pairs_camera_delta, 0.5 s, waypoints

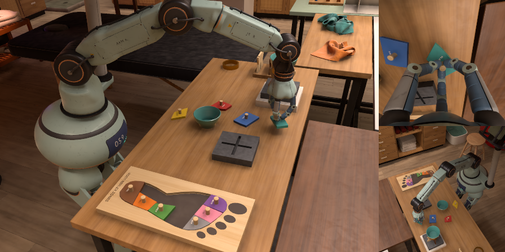R 314 -35 1155, 7 81 58, 49 47 -73, 6, tips 0 -9 146, 10 6 146, -10 5 146. Base. Camera 1570, -7 -81 -58

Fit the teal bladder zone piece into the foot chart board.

position x=-49 y=-12 z=-46 rotation rx=-0.1 ry=-4.7 rz=-3.3 grip=-6 thumb thumb_x=+0 thumb_y=+14 thumb_z=-8 index index_x=-19 index_y=-10 index_z=-12 middle middle_x=+19 middle_y=-10 middle_z=-13
